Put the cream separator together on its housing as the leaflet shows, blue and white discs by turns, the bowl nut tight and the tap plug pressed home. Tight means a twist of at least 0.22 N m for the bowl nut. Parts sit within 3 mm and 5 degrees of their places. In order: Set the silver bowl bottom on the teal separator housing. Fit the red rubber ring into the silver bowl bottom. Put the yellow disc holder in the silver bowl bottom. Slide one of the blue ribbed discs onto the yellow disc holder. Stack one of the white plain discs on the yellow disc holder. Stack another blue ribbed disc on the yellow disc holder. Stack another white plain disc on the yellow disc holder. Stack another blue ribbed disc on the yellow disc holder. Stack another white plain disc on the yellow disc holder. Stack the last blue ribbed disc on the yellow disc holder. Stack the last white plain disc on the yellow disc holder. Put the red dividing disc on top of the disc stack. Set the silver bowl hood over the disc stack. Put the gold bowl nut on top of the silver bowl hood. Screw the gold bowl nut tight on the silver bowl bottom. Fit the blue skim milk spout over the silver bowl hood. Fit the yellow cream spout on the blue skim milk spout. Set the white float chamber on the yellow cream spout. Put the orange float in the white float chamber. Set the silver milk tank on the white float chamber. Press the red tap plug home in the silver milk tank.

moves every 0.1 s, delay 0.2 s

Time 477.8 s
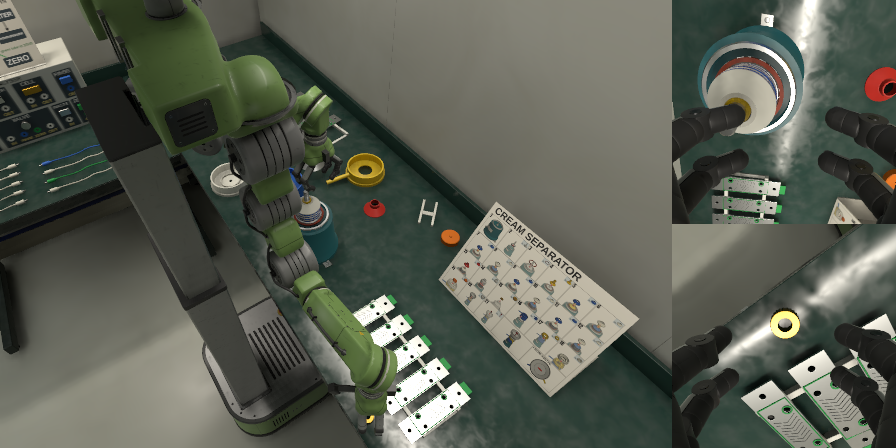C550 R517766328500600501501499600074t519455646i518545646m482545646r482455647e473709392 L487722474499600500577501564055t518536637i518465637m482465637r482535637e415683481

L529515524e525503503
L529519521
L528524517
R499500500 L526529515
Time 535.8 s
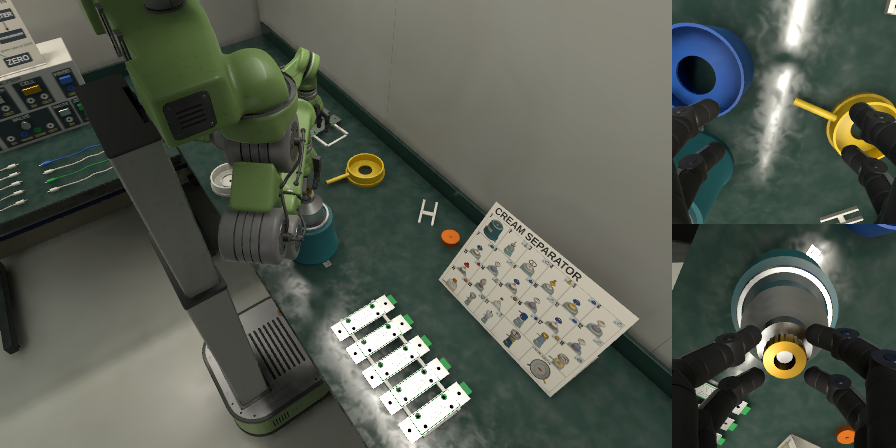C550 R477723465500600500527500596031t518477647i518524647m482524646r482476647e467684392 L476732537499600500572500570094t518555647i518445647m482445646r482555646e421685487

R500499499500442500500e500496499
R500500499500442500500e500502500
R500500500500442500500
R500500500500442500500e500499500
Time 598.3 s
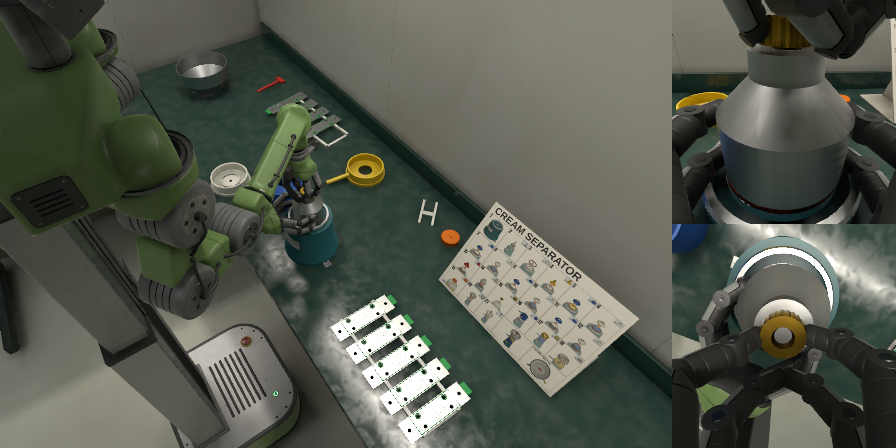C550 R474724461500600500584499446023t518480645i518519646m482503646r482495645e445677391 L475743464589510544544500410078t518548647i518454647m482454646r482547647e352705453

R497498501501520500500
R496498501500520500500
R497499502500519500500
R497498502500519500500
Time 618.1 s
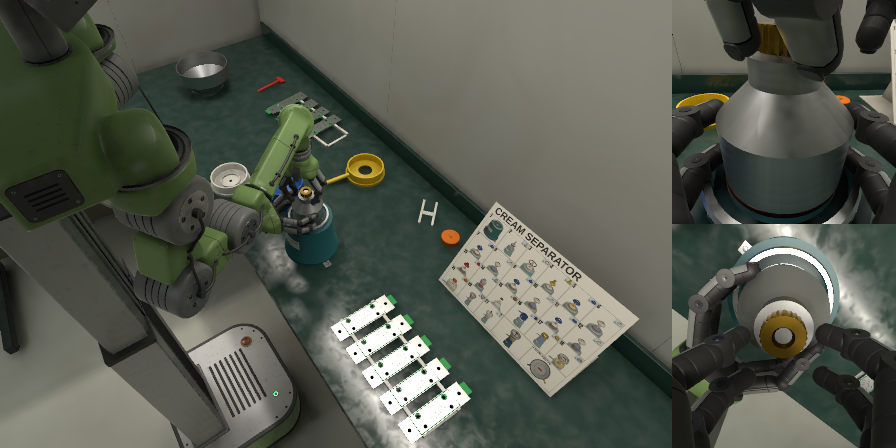C550 R476724460500600500598500479046t518469647i518531647m482530647r482469647e445674391 L476742464589510544544500410084t518550647i518450646m482450647r482550646e352705453

Rt500505500i500495500m500495500r500506500
Rt500505500i500495500m500495500r500506500
Rt500505500i500495500m500495500r500506500
Rt500505500i500499500m500495500r500506500
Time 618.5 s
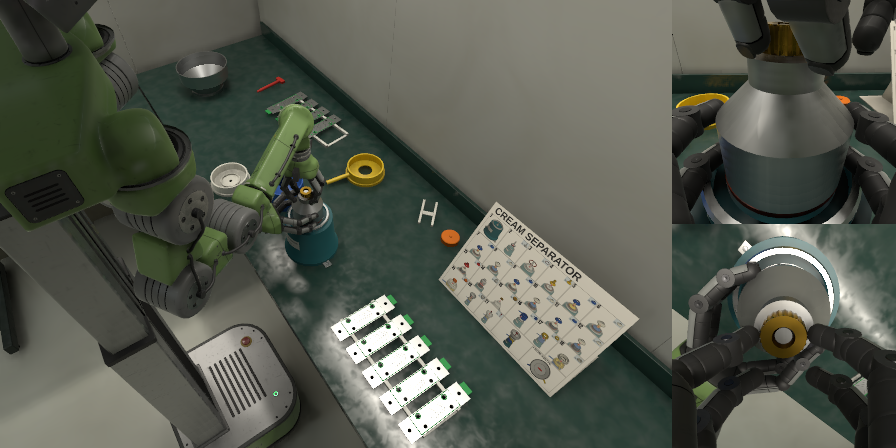C550 R476724460500600500598500479033t518476647i518524647m482524647r482477647e445674391 L476742464589510544544500410084t518550647i518450646m482450647r482550646e352705453

R500500500t500506500m500495500r500506500
Rt500507500m500495500r500506500
Rt500507499i500499500m500495500r500506500
Rt500508499m500494500r500506500
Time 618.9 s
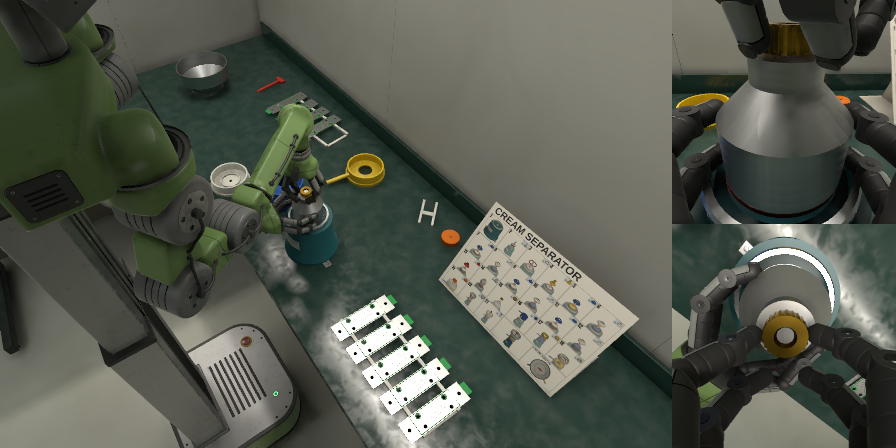C550 R475724460500600500598500479032t518478648i518525647m482518647r482484647e445673391 L476742464589510544544500410084t518550647i518450646m482450647r482550646e352705453

Rt500503499m500494500r500506500
Rm500494500r500506500
Rm500494500r500506500
Rm500494500
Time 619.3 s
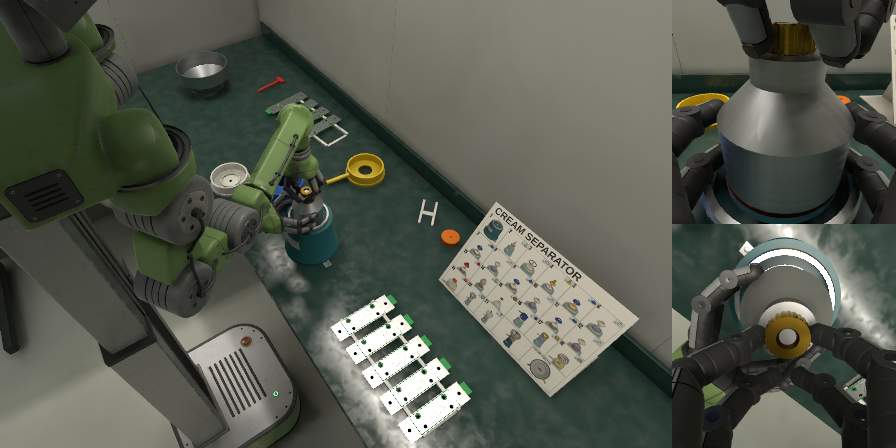C550 R475724460500600500598500479029t518480648i518525647m482511647r482491647e445673391 L476743464589510544544500410082t518549647i518451646m482452647r482548647e352705453

Rt500506498i500494498m500496498r500504498
Rt500511496i500487496m500490494r500511494
Rt500516494i500480493m500483491r500518490
Rt500517493i500478492m500482490r500519489
Ri500479493
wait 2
R500499498500504500500
R499499499500508500500
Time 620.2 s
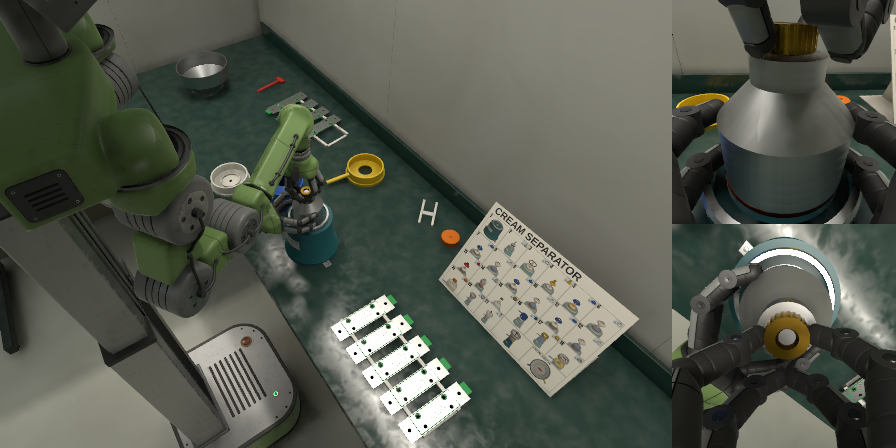C550 R475724460500600500598500479026t518481647i518523647m482506646r482496646e445674391 L476743464589510544544500410082t518549647i518451646m482452647r482548647e352705453

R498500499500514500500
R498500499500518500500
R498499499500519500500
R498499499500520500500
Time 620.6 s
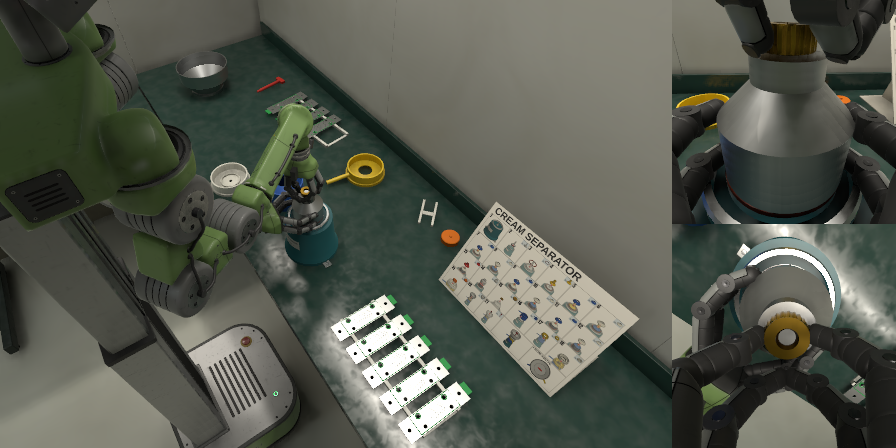C550 R475724461500600500595500469026t518481647i518523647m482506646r482496646e445674391 L476743464589510544544500410082t518549647i518451646m482452647r482548647e352705453

R497500499500520500500
R497500500501520500500
R498500500500520500500
R498500500500520500500
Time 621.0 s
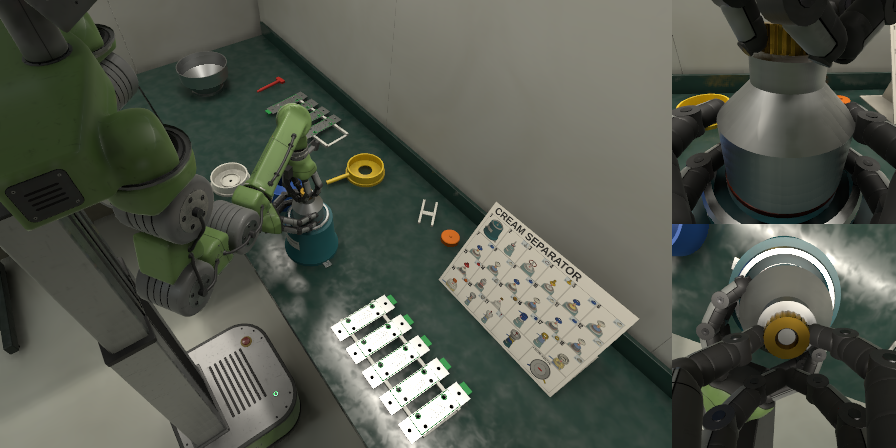C550 R474724461500600499583500444026t518481647i518523647m482506646r482496646e445676391 L476743464589510544544500410082t518549647i518451646m482452647r482548647e352705453

R498499500500520500500
R498499500500520500500
R498499500500520500500
R498499501500520500500
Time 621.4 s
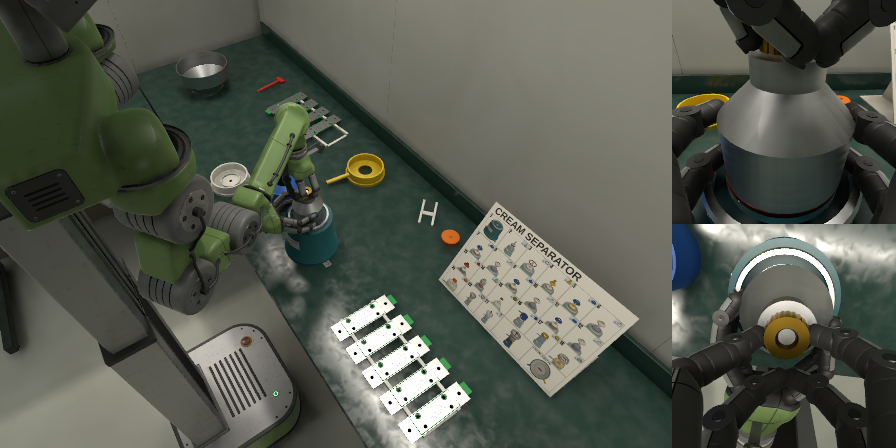C550 R473724462500600500564500423026t518481647i518523647m482506646r482496646e445677392 L476743464589510544544500410082t518549647i518451646m482452647r482548647e352705453

R499499501500520500500
R499500501500520500500
R499499501500520500500
R499499501500520500500
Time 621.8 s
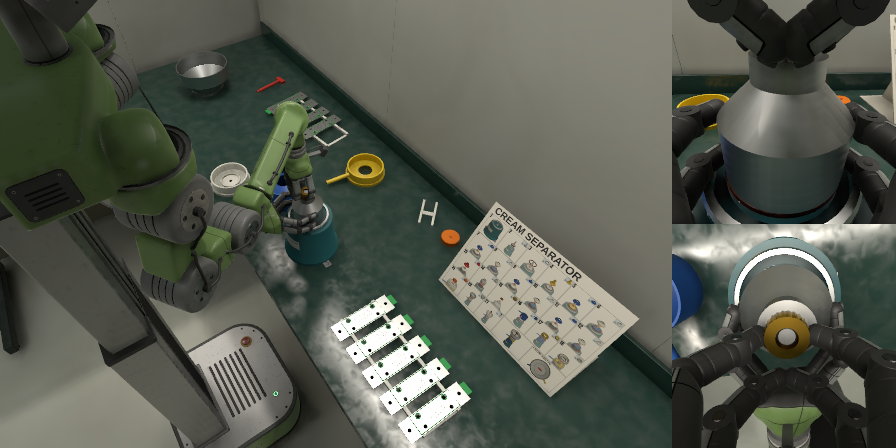C550 R472724463500600500540500409026t518481647i518523647m482506646r482496646e445679393 L476743464589510544544500410082t518549647i518451646m482452647r482548647e352705453

R499499501500520500500
R499500501500520500500
R499500501500520500500
R499500500500520500500
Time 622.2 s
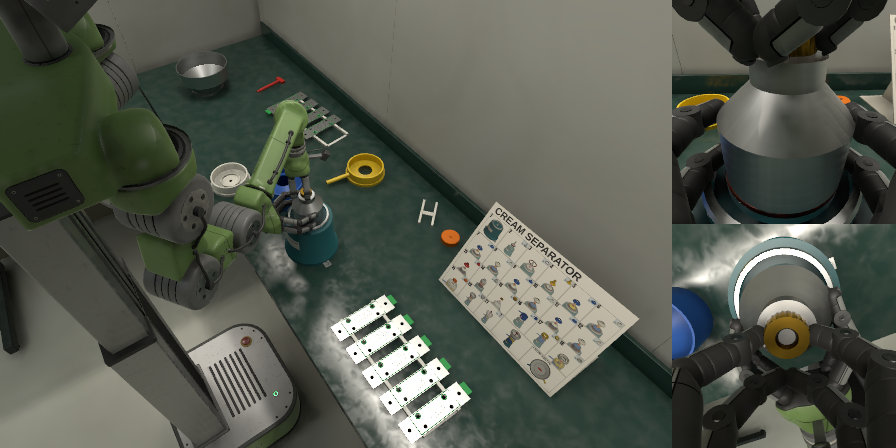C550 R472724464500600500513500401026t518481647i518523647m482506646r482496646e445680395 L476743464589510544544500410082t518549647i518451646m482452647r482548647e352705453

R499499500500520500500
R500500501500520500500
R500500501500520500500
R499499501500520500500
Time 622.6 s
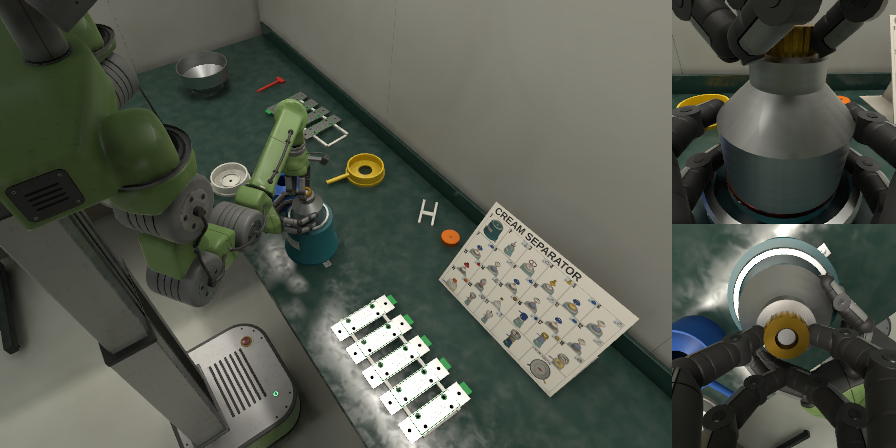C550 R472724465500600500485500401026t518481647i518523647m482506646r482496646e446681396 L476742464589510544544500410082t518549647i518451646m482452647r482548647e352705453

R499499501500520500500
R500499501500520500500
R500499501500520500500
R500499501500520500500
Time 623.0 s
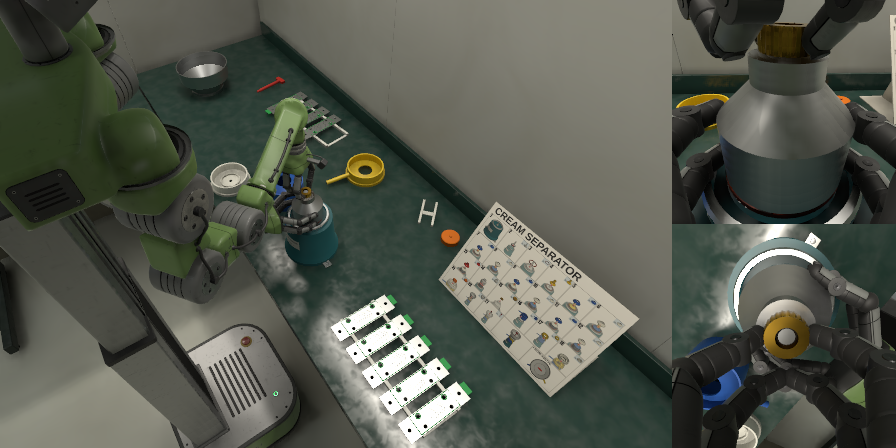C550 R473724467500600500458500409026t518481647i518523647m482506646r482496646e446682397 L476742464589510544544500410082t518549647i518451646m482452647r482548647e352705453

R500499501500520500500
R501499501500520501500
R501500501500520501500
R501499500500520500500e501498501 L500500498
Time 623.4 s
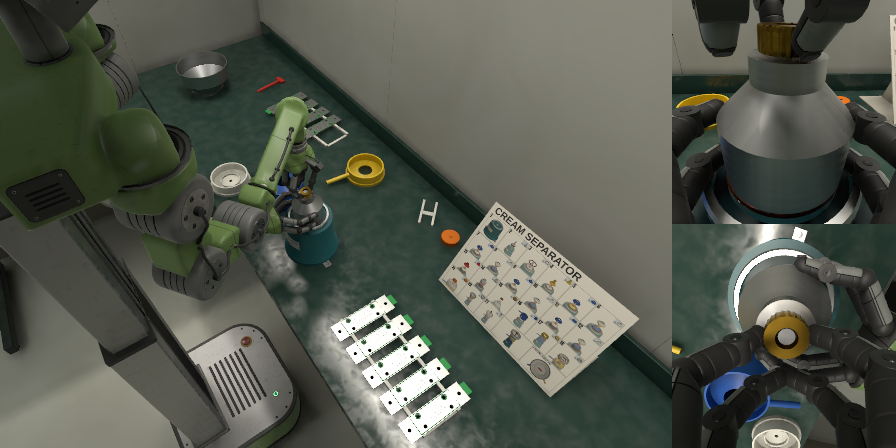C550 R473724468500600499435500424026t518481647i518523647m482506646r482496646e447683399 L476743464589510544544500410082t518549647i518451646m482452647r482548647e352705453

R501500500500520500500
R501500500501520500500
R501500500501520500500
R501499500500520500500
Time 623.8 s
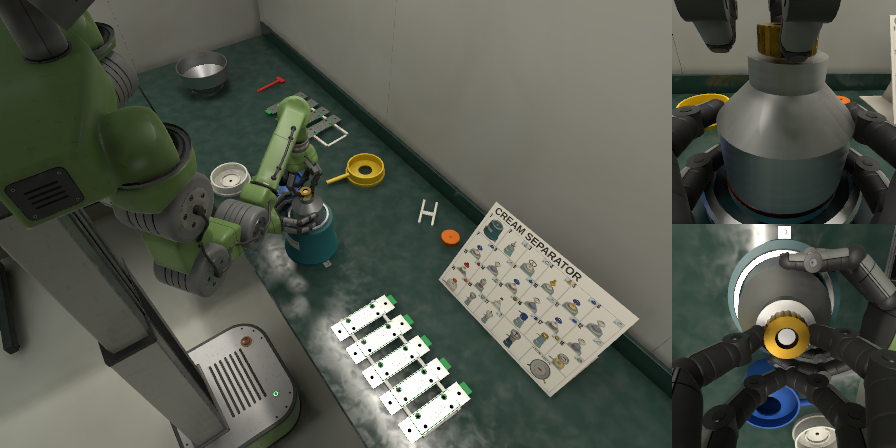C550 R474724469500600499416500446026t518481647i518523647m482506646r482496646e447683400 L476742464589510544544500410082t518548647i518451646m482452647r482548647e352704453

R502499500500520501500e502497502
R502499500500520501500
R502499500500520500500
R501499500500520500500
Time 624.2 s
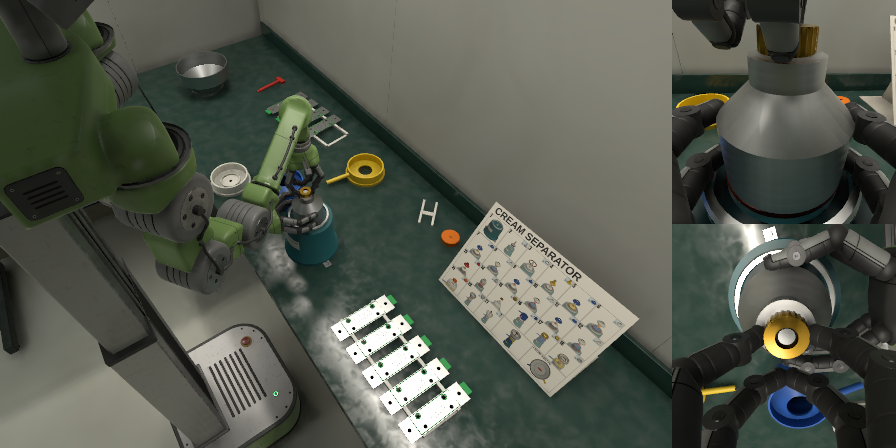C550 R476724469500600500404500471026t518481647i518523647m482506646r482496646e448684401 L476742464589510544544499410082t518548647i518451646m482452647r482548647e352704453

R501499500501516500500
R500499500501512500500
hold
hold
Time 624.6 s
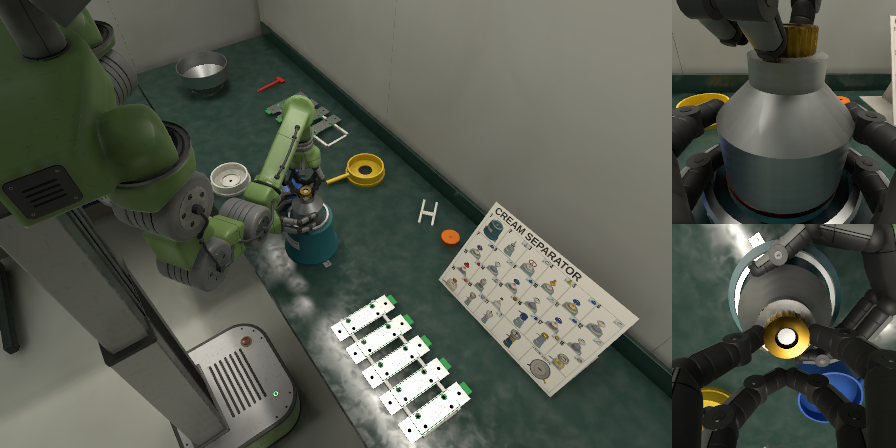C550 R477724469500600500400500497026t518481647i518523647m482506646r482496646e449684401 L476742464589510544544499410082t518548647i518451646m482452647r482548647e352703453

R498499499500501500500
hold
hold
R500498500500507501500
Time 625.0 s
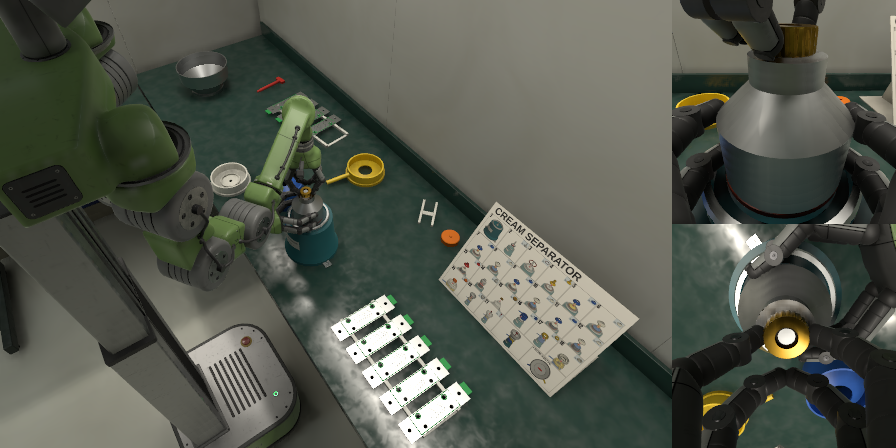C550 R477724469500600500400500503026t518481647i518523647m482506646r482496646e449685401 L476742464589510544544499410082t518548647i518451646m482452647r482548647e352703453

R501498499500515501500e501497501
R502499499501519500500
R502498498501520500500
R502498498500520500500e501497499
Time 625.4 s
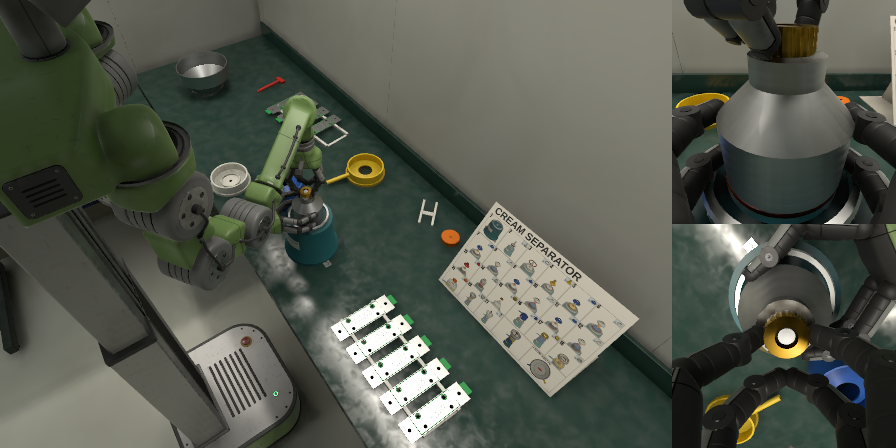C550 R478724469500600499401500513026t518481647i518523647m482506646r482496646e449684402 L476742464589510544544499410082t518548647i518451646m482452647r482548647e352703453

R502499498500520500500
R502498498500519500500
R501498497500519500500
R501498498500519500500e501497499
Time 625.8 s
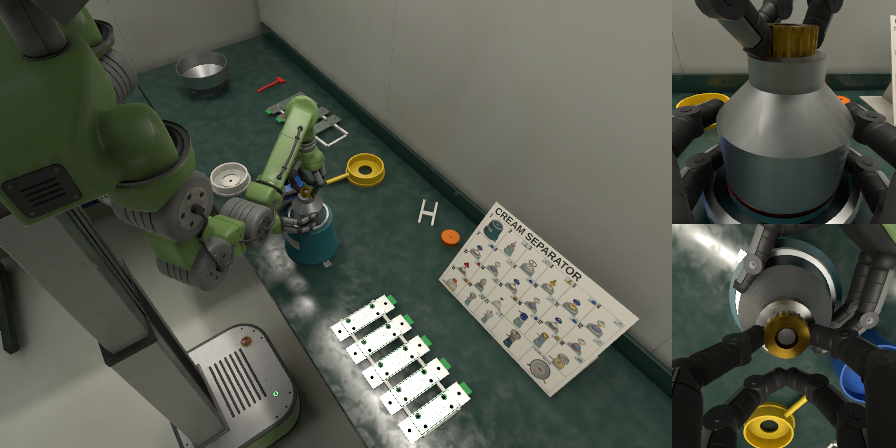C550 R479724469500600500408500540026t518481647i518523647m482506646r482496646e449684401 L476742464589510544544499410082t518548647i518451646m482452647r482548647e352703453

R501498498501519500500
R501498497501519500500
R501498497500519500500
R501498498500518500500e501496500
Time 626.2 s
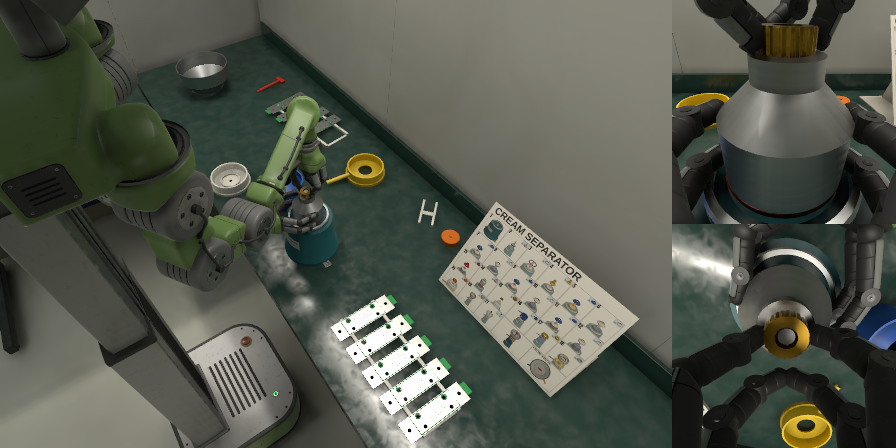C550 R480724468500600500422500563026t518481647i518523647m482506646r482496646e450684401 L476742464589510544544499410082t518548647i518451646m482452647r482548647e352703453

R501498498500518500500
R500498497500519500500
R500498496500519501500
R501498497501519500500e500497498
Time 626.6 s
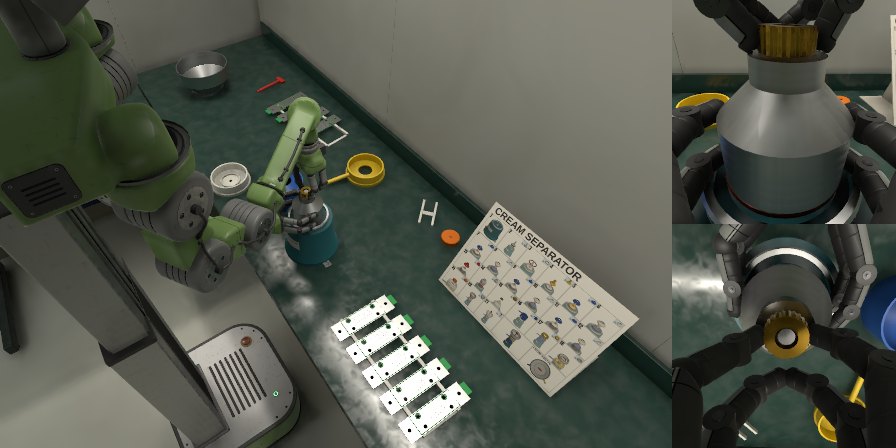C550 R481724467500600500441500581026t518481647i518523647m482506646r482496646e450684400 L476742464589510544544499410082t518548647i518451646m482452647r482548647e352703453

R500498497501519500500
R500498496500519500500
R500498497500518500500
R500498497500518500500e500498499
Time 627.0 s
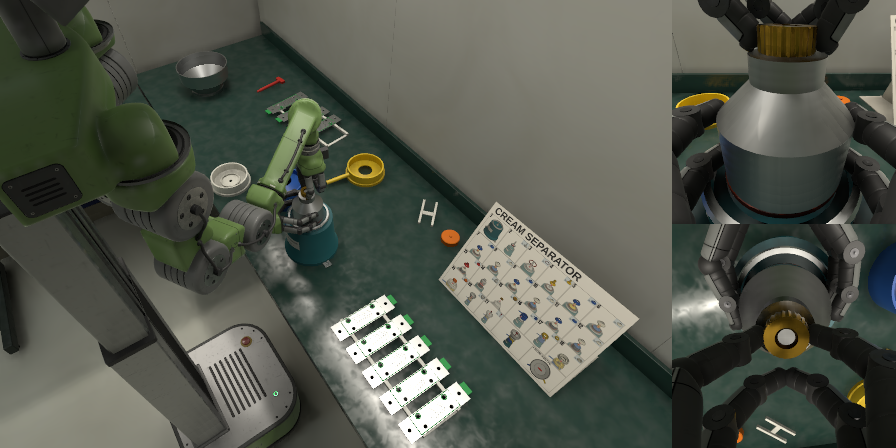C550 R481724466500600500465500594026t518481647i518523647m482506646r482496646e450684399 L476742464589510544544499410082t518548647i518451646m482452647r482548647e352703453

R500498497500519500500
R499498496500519500500
R499498497501519500500e500498498
R499498497501518501500
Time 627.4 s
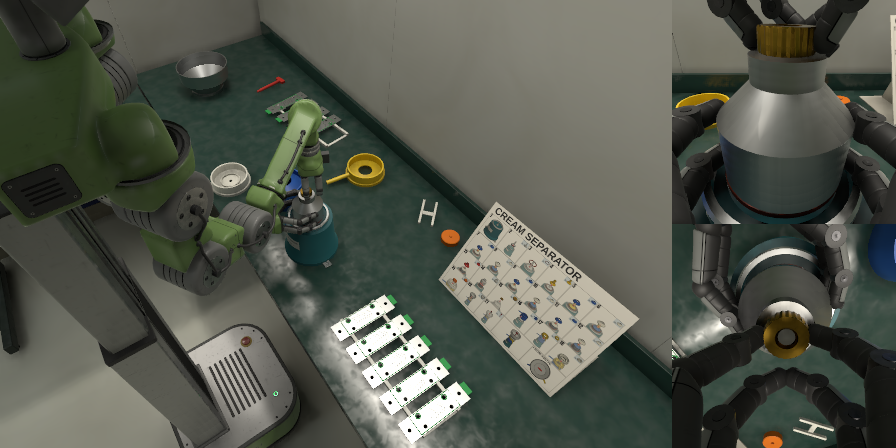C550 R481724465500600500491500600026t518481647i518523647m482506646r482496646e449684398 L476742464589510544544499410082t518548647i518451646m482452647r482548647e352703453

R499498497500517501500
R498498498500511500500
R499497499
hold
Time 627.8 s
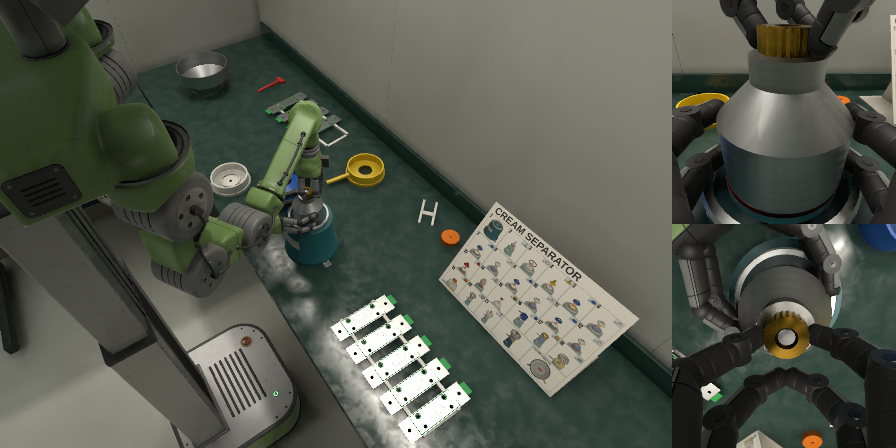C550 R481724463500600500517500599026t518481647i518523647m482506646r482496646e449684397 L476742464589510544544499410082t518548647i518451646m482452647r482548647e352703453

hold
R499498499500504500500
R499498499500509500500e500497499
R498498498501514500500
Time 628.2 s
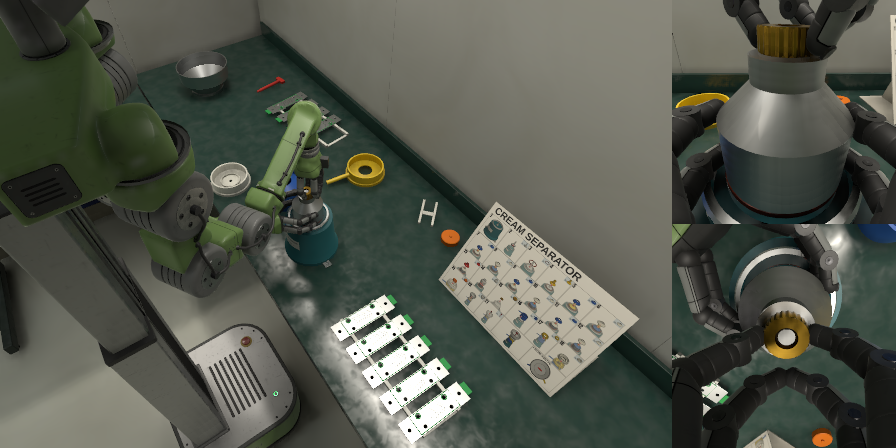C550 R481724463500600500520500598026t518481647i518523647m482506646r482496646e449684397 L476742464589510544544499410082t518548647i518451646m482452647r482548647e352703453

R498498497501517500500e499497497
R498498496500519501500
R498498496500519501500
R497498497501519500500e498499497
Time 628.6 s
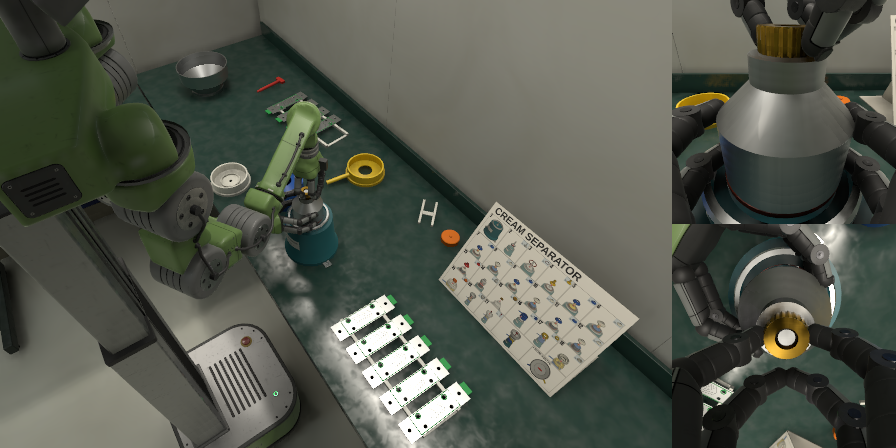C550 R481724463501600500537500593026t518481647i518523647m482506646r482496646e449684396 L476742464589510544544499410082t518548647i518451646m482452647r482548647e352703453

R497498497501519500500
R497498497500519500500
R497498497500519500500
R497498497500519500500
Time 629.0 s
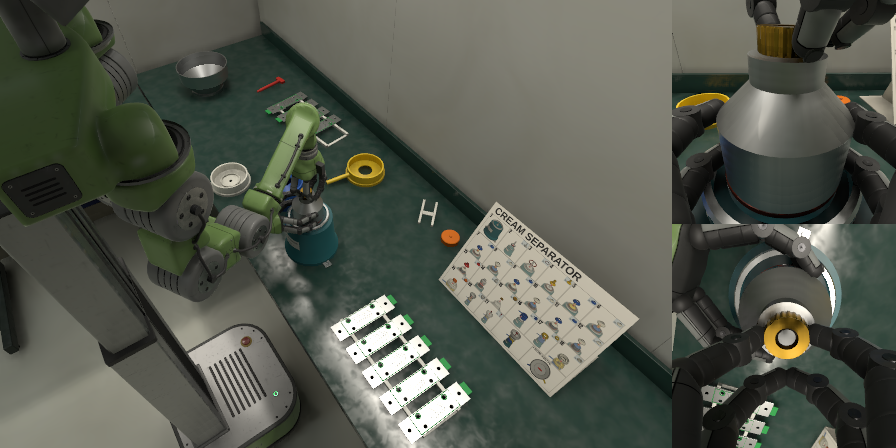C550 R480724462500600500561500579026t518481647i518523647m482506646r482496646e448684395 L476742464589510544544499410082t518548647i518451646m482452647r482548647e352703453

R497498497500519500500
R497498498500519500500
R497498498501519500500
R497498498501519500500
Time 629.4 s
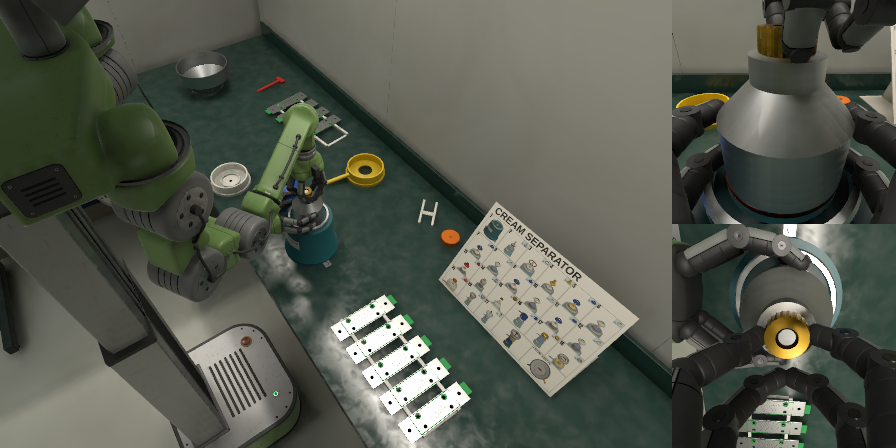C550 R479724461501600500580500560026t518481647i518523647m482506646r482496646e448685395 L476743464589510544544500410082t518548647i518451646m482452647r482548647e352703453

R497498498500519501500
R497498498500515501500
R498498498501511500500i499479492
R498498498501506500500i499479492
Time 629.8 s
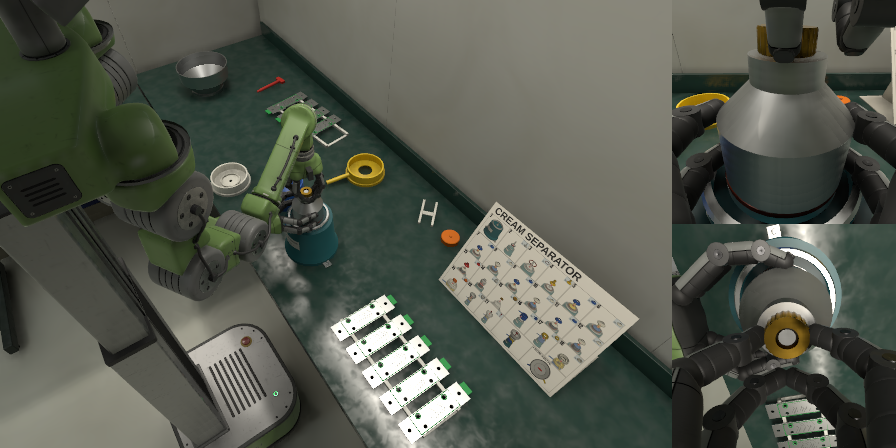C550 R478724460500600500593500536026t518481647i518523647m482506646r482496646e447687394 L476742464589510544544500410082t518548647i518451646m482452647r482548647e352703453

Ri499479492
Ri499479492
R500498499500500500500i499479492
Ri499479492
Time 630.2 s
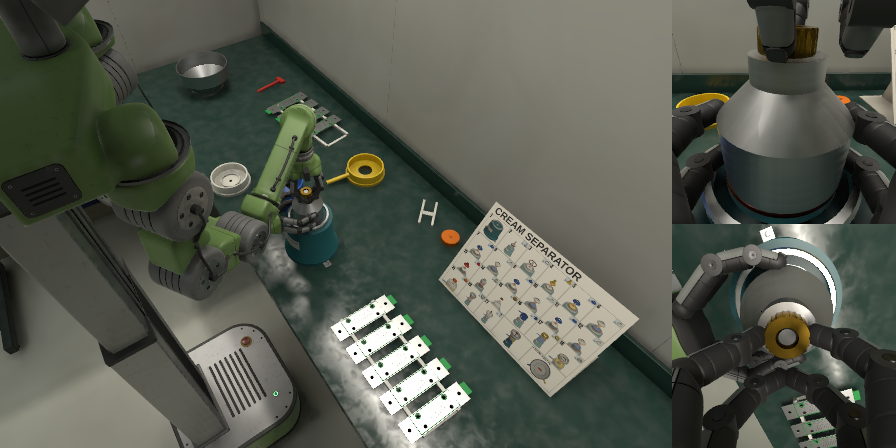C550 R477724460500600500597500526026t518481647i518523647m482506646r482496646e447688394 L476743464589510544544500410082t518548647i518451646m482452647r482548647e352703453

Ri499479492
Rt501512496i499484495m500487494r500514493
Rt500504499i500494499m500495498r500505498
Rt500499500i500501500m500501500r500499500
R499498499t500499500i500501500m500501500r500499500
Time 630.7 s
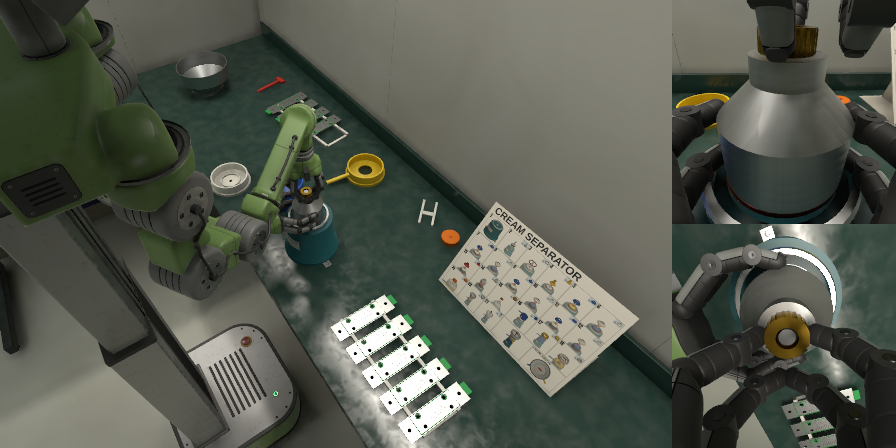C550 R477724460500600500597500526027t518481647i518523647m482506646r482496646e447687394 L476742464589510544544500410082t518548647i518451646m482452647r482548647e352703453

Rt500499500i500502500m500501500r500498500
Rt500498499i500502499m500502499
Rt500495499i500505499m500507500r500493500
Rt500490499i500510499m500518500r500482500
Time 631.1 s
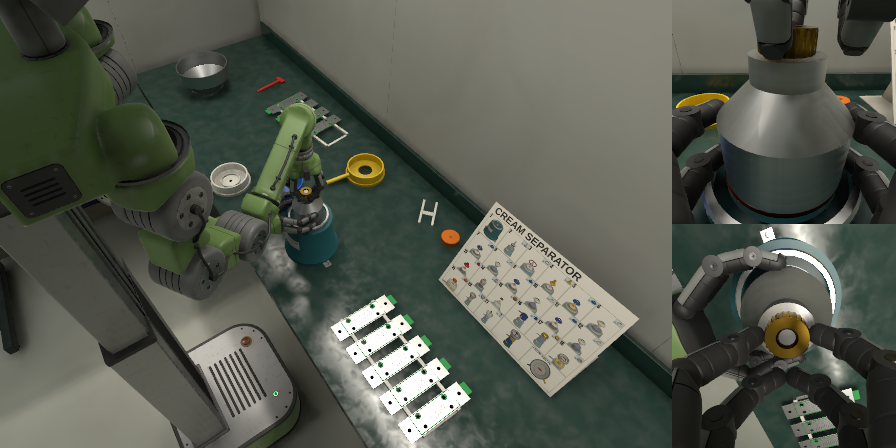C550 R477723460500600500597500526031t518479648i518526647m482509646r482494646e447687395 L476743464589510544544500410082t518548647i518451646m482452647r482548647e352703453

Rm500519501r500479500
Rt500496500i500505500
Ri500499500r500491500
Rt500501500i500497500m500503500
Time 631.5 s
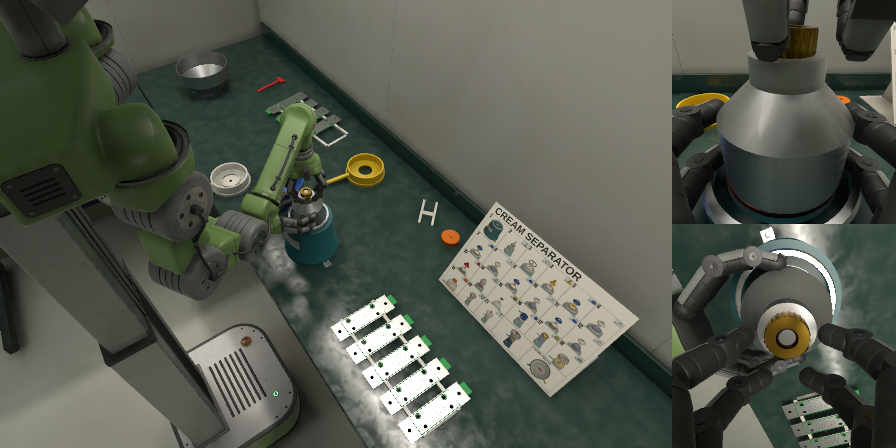C550 R477723460500600500597500526049t518470647i518534646m482523646r482479646e447687395 L476743464589510544544500410082t518548647i518451646m482452647r482548647e352703453

Ri500496500
Ri500496500
hold
hold
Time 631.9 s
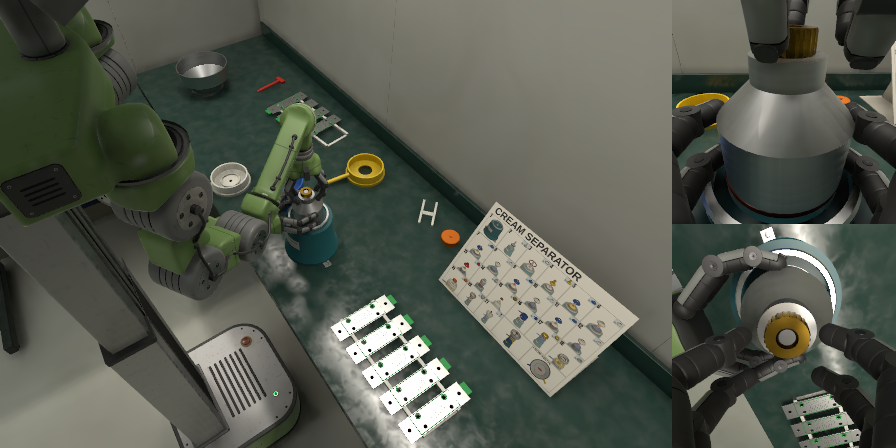C550 R477724460500600500597500526048t518470647i518533646m482530646r482471646e447687395 L476743464589510544544500410082t518548647i518451646m482452647r482548647e352703453

hold
hold
R500500498
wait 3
R500500500500492500500
R501500503500484500500
